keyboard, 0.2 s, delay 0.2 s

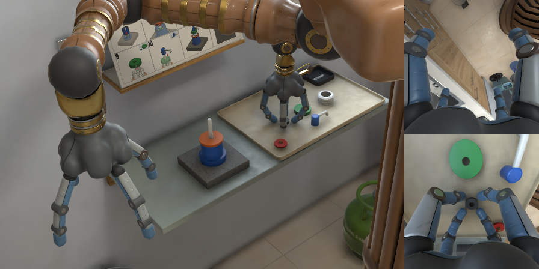R 185 1082 1498, 0 100 0, -18 0 -98, 43, tips 0 -32 178, 31 -1 178, 0 31 178, -31 0 178. L -234 707 747, 0 100 0, 68 0 73, 195, tips 0 110 179, 110 0 179, 0 -110 179, -110 0 179. Camera 1107, -5 60 80, 100 8 0

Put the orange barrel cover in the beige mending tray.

R> a11 r16 s13 e6 z7 thumb 0 -2 0 index 3 0 0 middle 0 3 0 ring -2 0 0
